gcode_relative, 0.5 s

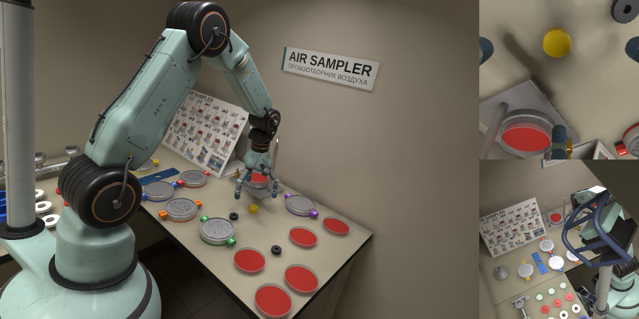R 448 -78 79, 0 1 -100, -27 96 1, 127, tips 0 -71 147, 62 36 147, -62 36 147. Base. Camera -297 -462 586, 77 47 -43, 56 -82 10

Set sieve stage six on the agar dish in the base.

G91 G1 X76.0 Y-92.9 Z-9.6 A0.1 B0.0 C20.7 S127.2
